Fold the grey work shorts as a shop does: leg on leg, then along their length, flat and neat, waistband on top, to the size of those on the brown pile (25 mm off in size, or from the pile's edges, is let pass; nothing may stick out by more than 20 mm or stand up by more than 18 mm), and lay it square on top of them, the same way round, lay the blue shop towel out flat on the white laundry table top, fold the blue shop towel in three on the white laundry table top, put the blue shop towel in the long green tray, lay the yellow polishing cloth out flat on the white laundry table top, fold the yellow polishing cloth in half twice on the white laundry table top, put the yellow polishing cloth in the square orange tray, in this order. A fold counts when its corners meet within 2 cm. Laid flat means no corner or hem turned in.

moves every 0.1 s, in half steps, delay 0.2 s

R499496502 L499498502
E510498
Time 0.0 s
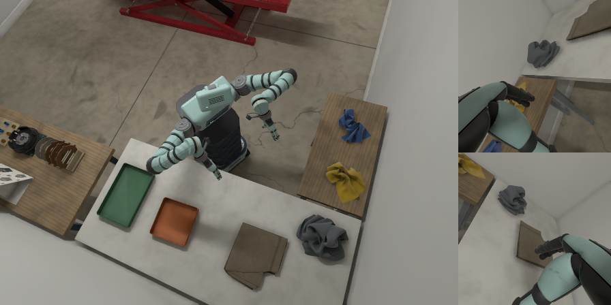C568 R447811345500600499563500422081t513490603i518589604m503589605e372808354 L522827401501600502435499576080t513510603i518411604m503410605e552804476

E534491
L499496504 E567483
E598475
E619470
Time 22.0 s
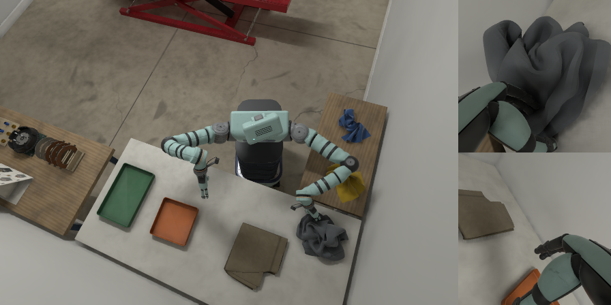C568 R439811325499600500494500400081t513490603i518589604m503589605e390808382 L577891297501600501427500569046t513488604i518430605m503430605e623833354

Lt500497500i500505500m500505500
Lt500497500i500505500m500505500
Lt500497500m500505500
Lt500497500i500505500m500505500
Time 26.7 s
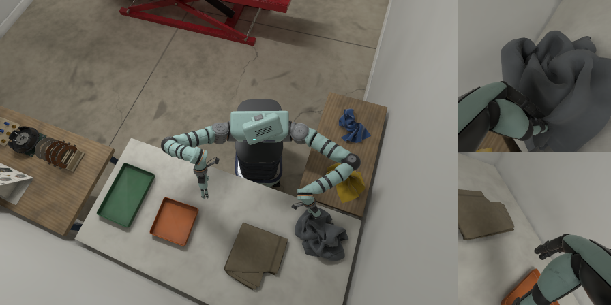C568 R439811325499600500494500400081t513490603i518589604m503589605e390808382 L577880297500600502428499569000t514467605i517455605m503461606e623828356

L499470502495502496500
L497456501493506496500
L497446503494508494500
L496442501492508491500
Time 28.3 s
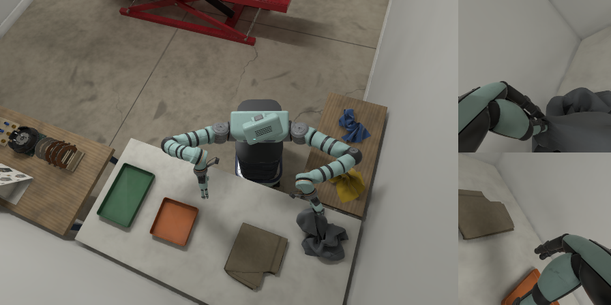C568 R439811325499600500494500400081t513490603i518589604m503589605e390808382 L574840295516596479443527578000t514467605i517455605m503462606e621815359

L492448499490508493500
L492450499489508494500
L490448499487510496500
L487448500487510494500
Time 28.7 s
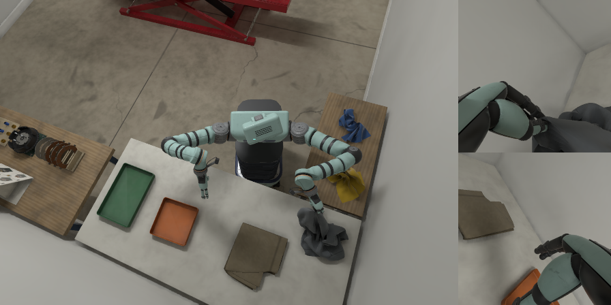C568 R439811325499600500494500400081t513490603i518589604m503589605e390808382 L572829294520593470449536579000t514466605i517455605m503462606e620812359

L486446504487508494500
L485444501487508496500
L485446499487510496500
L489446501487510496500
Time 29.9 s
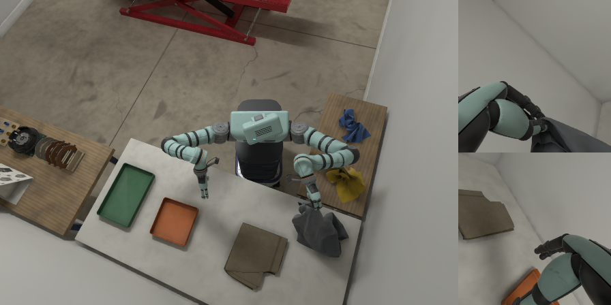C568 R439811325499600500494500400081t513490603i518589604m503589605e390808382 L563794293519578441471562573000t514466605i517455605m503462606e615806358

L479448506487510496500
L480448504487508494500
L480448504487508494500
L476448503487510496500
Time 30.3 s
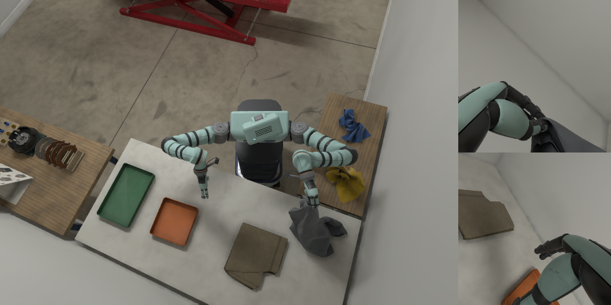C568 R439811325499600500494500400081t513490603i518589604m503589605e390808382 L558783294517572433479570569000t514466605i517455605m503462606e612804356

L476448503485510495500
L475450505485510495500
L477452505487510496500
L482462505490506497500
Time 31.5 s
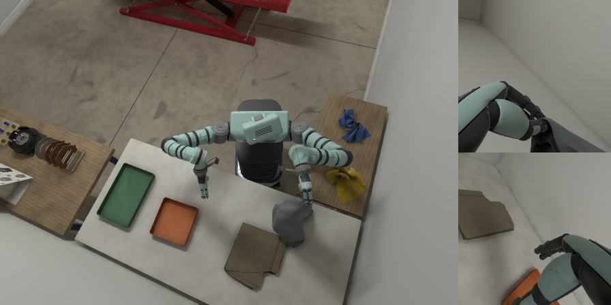C568 R439811325499600500494500400081t513490603i518589604m503589605e390808382 L549765294513559420491581558000t514466605i517455605m503462606e605800353

hold
hold
hold
hold
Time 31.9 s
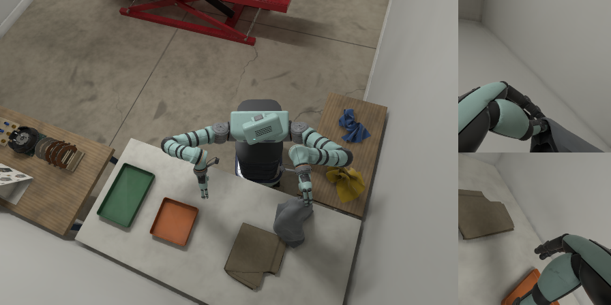C568 R439811325499600500494500400081t513490603i518589604m503589605e390808382 L549765294513559420491581558000t514466605i517455605m503462606e605800353

hold
hold
hold
hold
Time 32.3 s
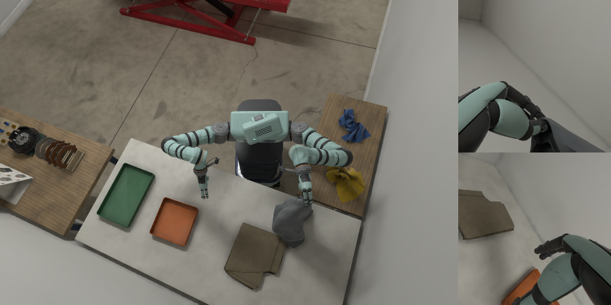C568 R439811325499600500494500400081t513490603i518589604m503589605e390808382 L549765294513559420491581558000t514466605i517455605m503462606e605800353

hold
hold
hold
hold
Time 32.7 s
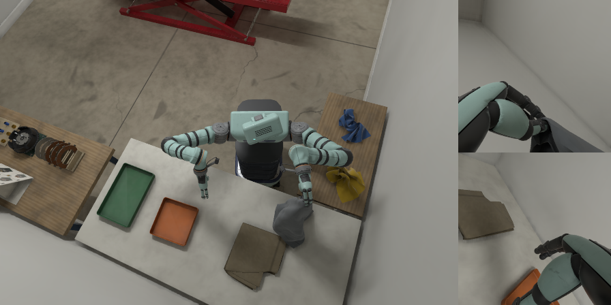C568 R439811325499600500494500400081t513490603i518589604m503589605e390808382 L549765294513559420491581558000t514466605i517455605m503462606e605800353

hold
hold
hold
hold
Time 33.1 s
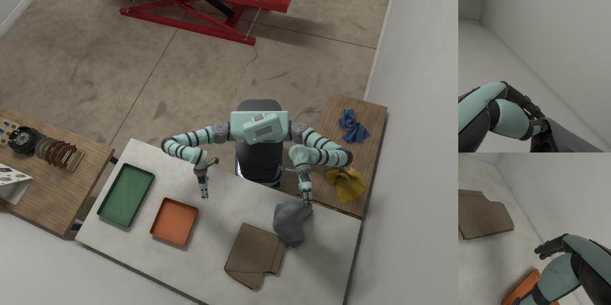C568 R439811325499600500494500400081t513490603i518589604m503589605e390808382 L549765294513559420491581558000t514466605i517455605m503462606e605800353

hold
hold
hold
hold
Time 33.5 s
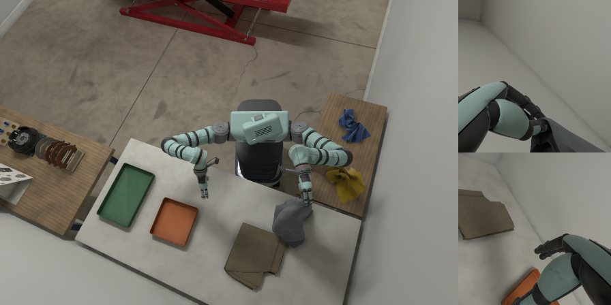C568 R439811325499600500494500400081t513490603i518589604m503589605e390808382 L549765294513559420491581558000t514466605i517455605m503462606e605800353

hold
hold
hold
hold
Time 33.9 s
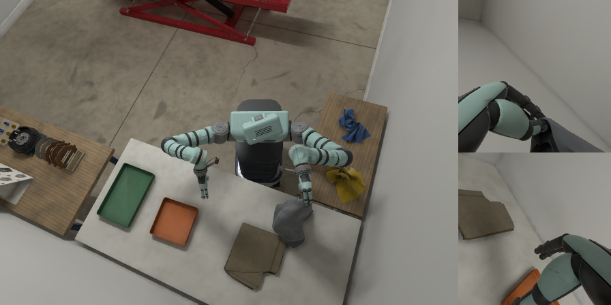C568 R439811325499600500494500400081t513490603i518589604m503589605e390808382 L549765294513559420491581558000t514466605i517455605m503462606e605800353

hold
hold
hold
hold
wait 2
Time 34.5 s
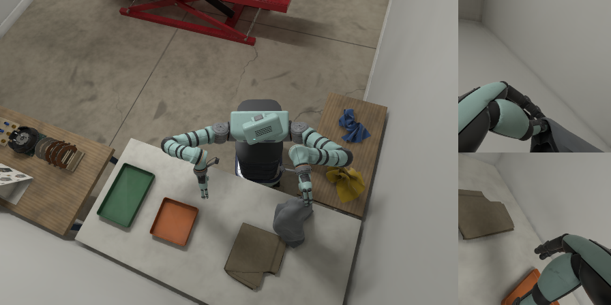C568 R439811325499600500494500400081t513490603i518589604m503589605e390808382 L549765294513559420491581558000t514466605i517455605m503462606e605800353

hold
hold
hold
hold
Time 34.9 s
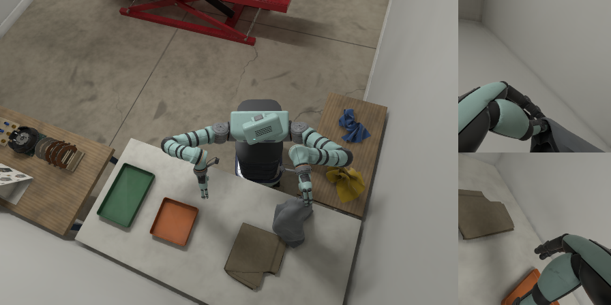C568 R439811325499600500494500400081t513490603i518589604m503589605e390808382 L549765294513559420491581558000t514466605i517455605m503462606e605800353

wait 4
R500504500500502494500t500501500i500499500m500499500 L501482504498502499500
R498512499498504487500t500506501i500494501m500493500 L501464504496504499500
R497516497497506482500t500509501i500489501m500488500 L498450508496504501500
R495522496499506479500i500493501m500488500 L495440509496504501500
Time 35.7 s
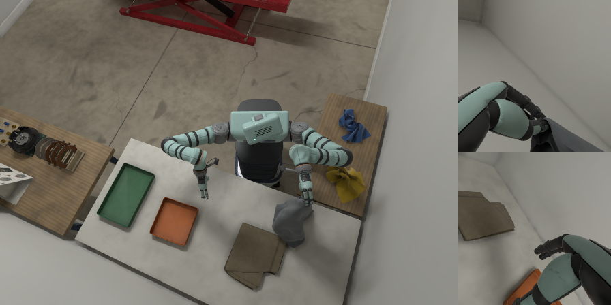C568 R439812325503600499493500400081t513491604i518588605m503589605e389809383 L549763294512558419491581557000t514466605i517456605m503462606e604800353

R493524496498506474500t500506500i500495500m500495500 L491440508494506500500
R494524494498508474500t500505500i500496500m500497500 L487442508492506499500e479480501
R494522494498508474500t500508501i500495500m500497500 L489446509494504500500
R494522494498508474500t500502500i500499500m500499500 L491450510494504500500
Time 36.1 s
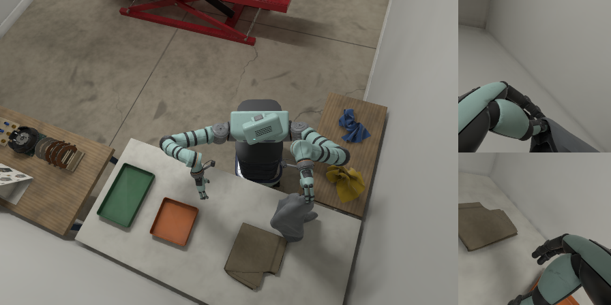C568 R438818323520598497488499401065t513500604i518578606m503577605e385814387 L548751295509555417493583555000t514466605i517456605m503462606e600796353

R496522494497508476500 L489456509494506498500
R496518492495506475500 L487460506494506498500
R499518491496504473500 L486464510494506500500
R501518492497502472500 L486470512494508500500
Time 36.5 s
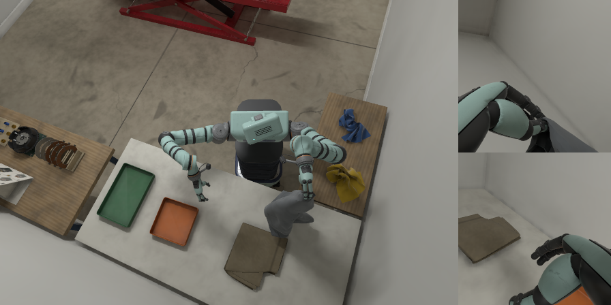C568 R438823321538592493482500402060t513503605i518576606m503576605e382817395 L545741296506552415496585552000t514466605i517456605m503462605e595791354

R501518492495502471500 L482472511494508500500
R505516491494502473500 L475472511494508500500
R507518490494502473500 L470474515496508501500
R508518488495502471500 L466476521496508501500
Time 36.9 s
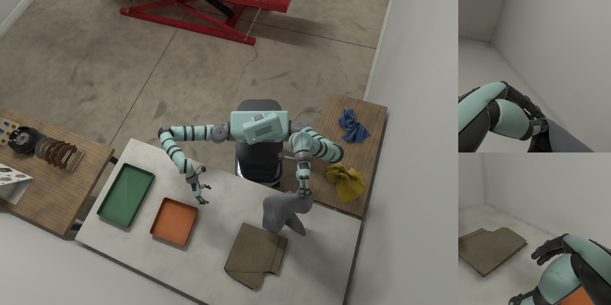C568 R438828318556582488480500402061t513503604i518576606m503576605e380818403 L540735298502549413499587549000t514466605i517456605m503462605e591789354

R509516486495502471500 L460478521496508501500
R511512485494502473500 L457478522496508501500
R514512483494502473500 L455480521494508500500
R516514484496502473500 L455486521494508500500
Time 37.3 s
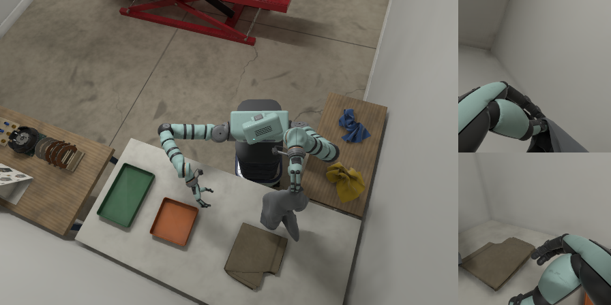C568 R440833315572567484479500402061t513503604i518576606m503576605e380817408 L532730301496547412502588547000t514466605i517456605m503462605e586786355

R513510487497500478500 L465492518496508501500e485494501
R511506493497500484500 L477494513497506501500
R507500498 L492496510
hold
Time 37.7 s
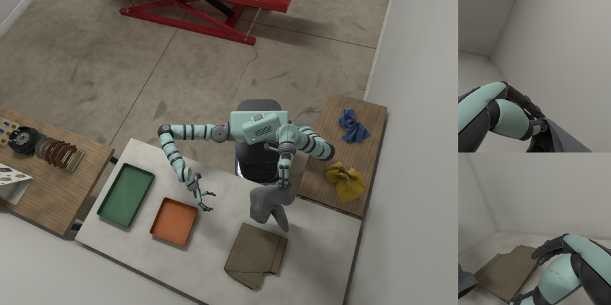C568 R443836311583553482478501402061t513503604i518576606m503576605e380818407 L522728305491544411504590544000t514466605i517456605m503462606e581784355

hold
hold
hold
hold
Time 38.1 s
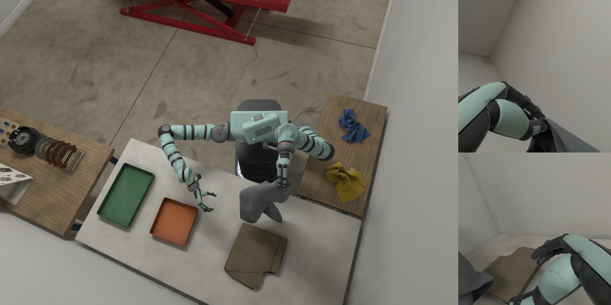C568 R443836310584551481478500402061t513503604i518576606m503576605e379819406 L521728306490544411504590543000t514466605i517456605m503462605e580784356

R503494503
R505492504
R504494506
hold
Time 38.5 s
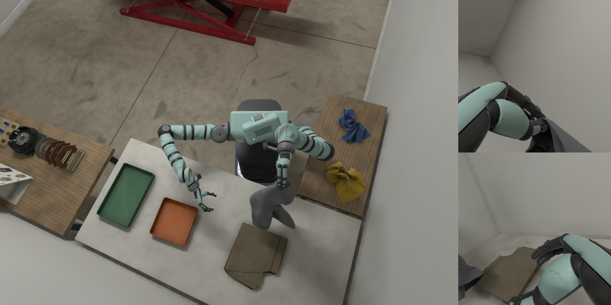C568 R443836310584551481478500402061t513503604i518576606m503576605e379819406 L521728305490544411504590543000t514466605i517456605m503462606e580784356

hold
hold
E497497
E480480
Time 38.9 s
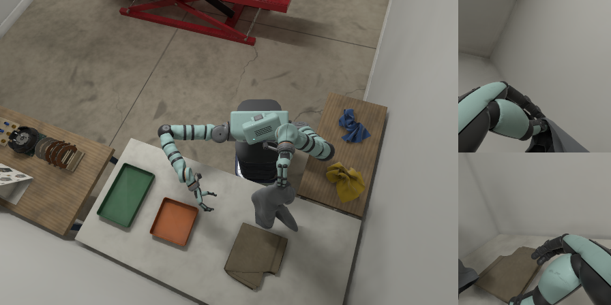C568 R444835311584551481478500402061t513503604i518576606m503576605e380819406 L521728306490544411504590543000t514466605i517456605m503462606e580784356

E455456
E436437
E437438
E458458
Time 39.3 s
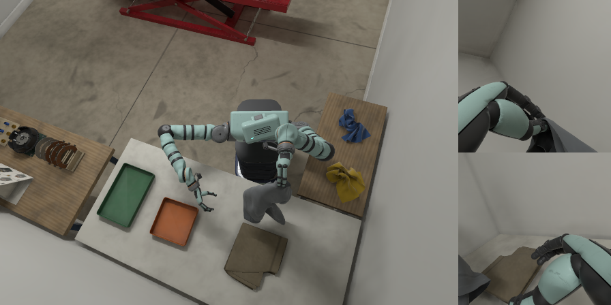C568 R444835311584551481478500402061t513503604i518576606m503576605e380819406 L521728306490544411504590543000t514466605i517456605m503462606e580784356

L504496504
hold
hold
hold
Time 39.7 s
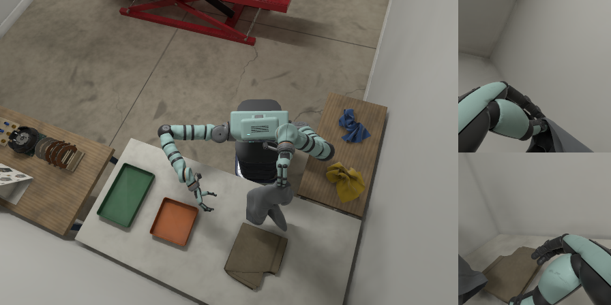C568 R444835311584551481478500402061t513503604i518576606m503576605e380819406 L521728306490544411504590543000t514466605i517456605m503462606e580784356

R502496502
hold
hold
hold
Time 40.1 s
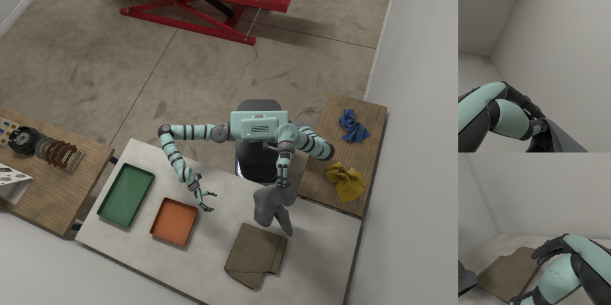C568 R444835311584551481478500402061t513503604i518576606m503576605e380819406 L522728306490544411504590543000t514466605i517456605m503462606e580784356

hold
hold
hold
hold
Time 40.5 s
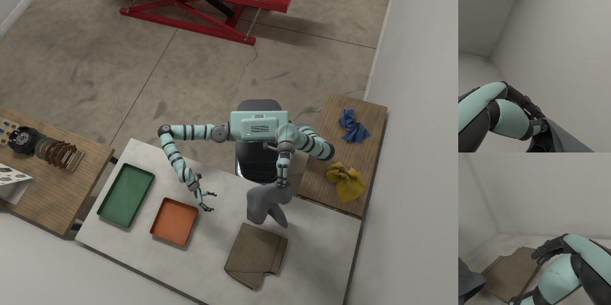C568 R444835311584551481478500402061t513503604i518576606m503576605e379819406 L521728306490544411504590543000t514466605i517456605m503462606e580784356

hold
hold
hold
hold
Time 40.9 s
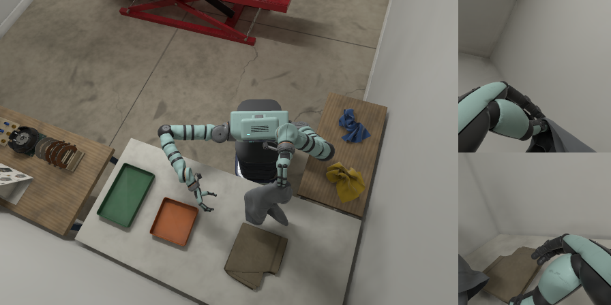C568 R444835311584551481478500402061t513503604i518576606m503576605e379819406 L521728306490544411504590543000t514466605i517456605m503462606e580784356

hold
hold
hold
hold
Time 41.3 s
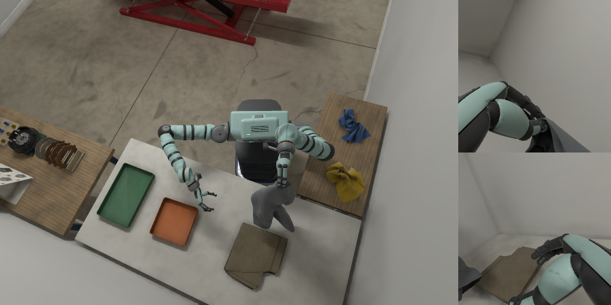C568 R444835311584551481478500402061t513503604i518576606m503576605e379819406 L522728306490544411504590543000t514466605i517456605m503462606e580784356

hold
hold
hold
hold
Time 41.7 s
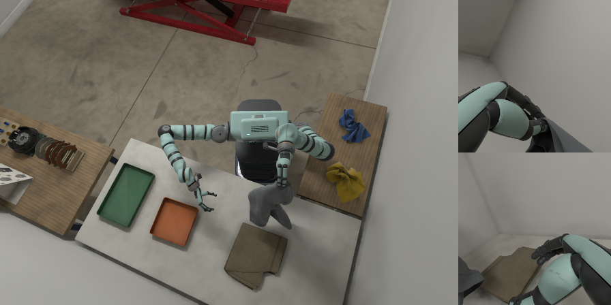C568 R444835311584551481478500402061t513503604i518576606m503576605e379819406 L522728306490544411504590543000t514466605i517456605m503462606e580784356

hold
hold
hold
hold
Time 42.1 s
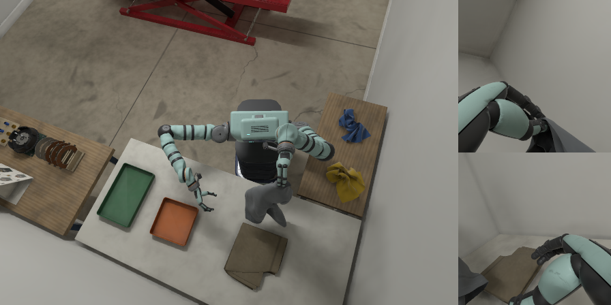C568 R444835311584551481478500402061t513503604i518576606m503576605e379819406 L521728306490544411504590543000t514466605i517456605m503462606e580784356

hold
hold
hold
hold
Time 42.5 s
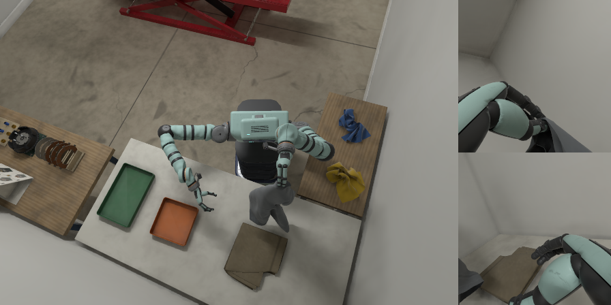C568 R444835311584551481478500402061t513503604i518576606m503576605e379819406 L522728306490544411504590543000t514466605i517456605m503462606e580784356

hold
hold
hold
hold
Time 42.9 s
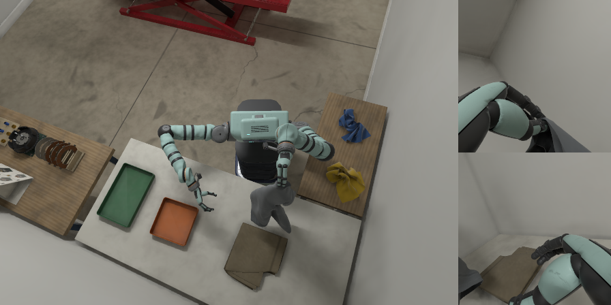C568 R444835311584551481478500402061t513503604i518576606m503576605e379819406 L522728306490544411504590543000t514466605i517456605m503462606e580784356

hold
hold
hold
hold
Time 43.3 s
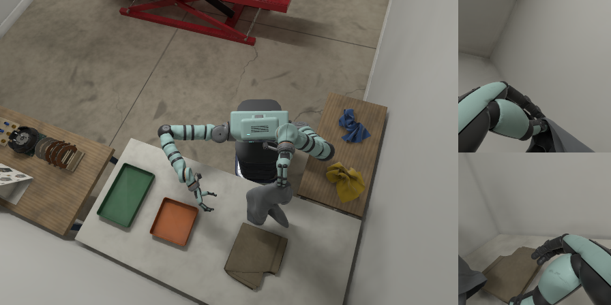C568 R444835311584551481478500402061t513503604i518576606m503576605e379819406 L521728306490544411504590543000t514466605i517456605m503462606e580784356

hold
hold
hold
hold
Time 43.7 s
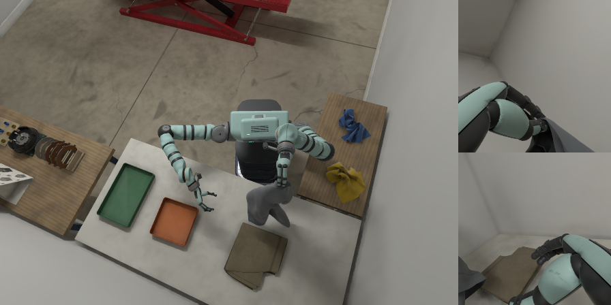C568 R444835311584551481478500402061t513503604i518576606m503576605e379819406 L521728306490544411504590543000t514466605i517456605m503462606e580784356

hold
hold
hold
hold
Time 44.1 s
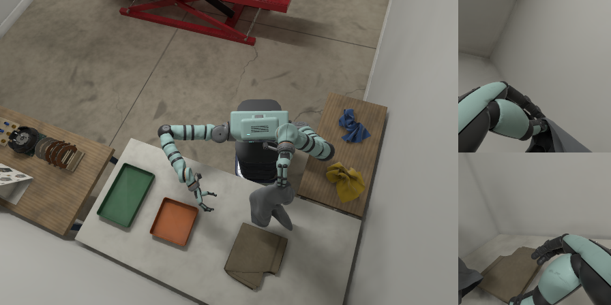C568 R444835311584551481478500402061t513503604i518576606m503576605e379819406 L522728306490544411504590543000t514466605i517456605m503462606e580784356

hold
hold
hold
hold
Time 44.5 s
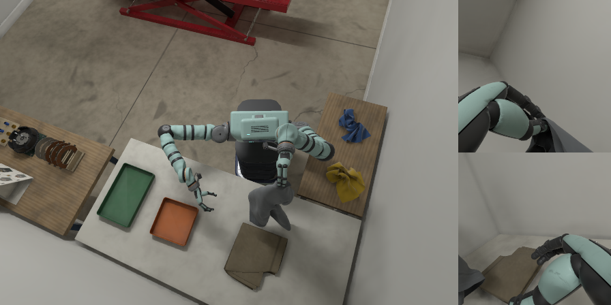C568 R444835311584551481478500402061t513503604i518576606m503576605e379819406 L522728306490544411504590543000t514466605i517456605m503462606e580784356

hold
hold
hold
hold
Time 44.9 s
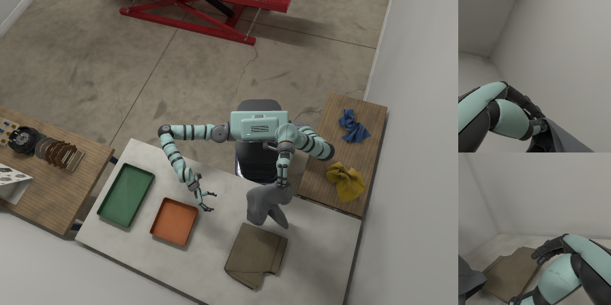C568 R444835311584551481478500402061t513503604i518576606m503576605e379819406 L521728306490544411504590543000t514466605i517456605m503462606e580784356

hold
hold
hold
hold
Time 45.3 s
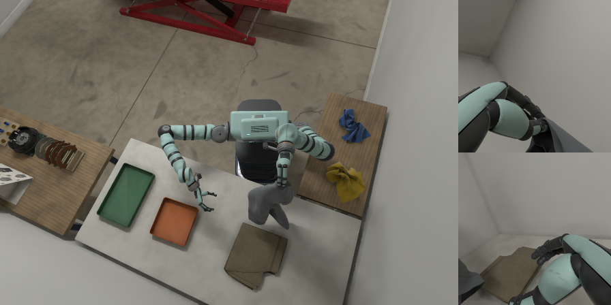C568 R444835311584551481478500402061t513503604i518576606m503576605e379819406 L522728306490544411504590543000t514466605i517456605m503462606e580784356

hold
hold
hold
hold
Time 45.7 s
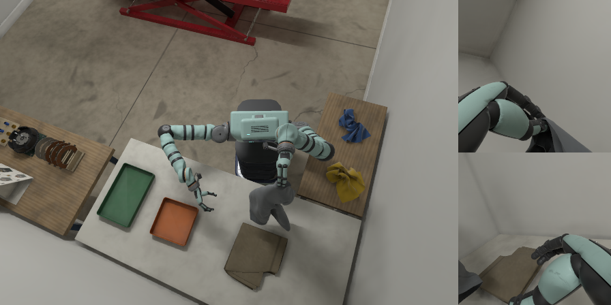C568 R444835311584551481478500402061t513503604i518576606m503576605e379819406 L522728306490544411504590543000t514466605i517456605m503462606e580784356

hold
hold
hold
hold
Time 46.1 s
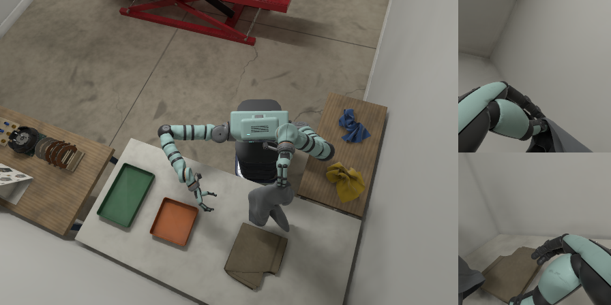C568 R444835311584551481478500402061t513503604i518576606m503576605e379819406 L522728306490544411504590543000t514466605i517456605m503462606e580784356

hold
hold
hold
hold
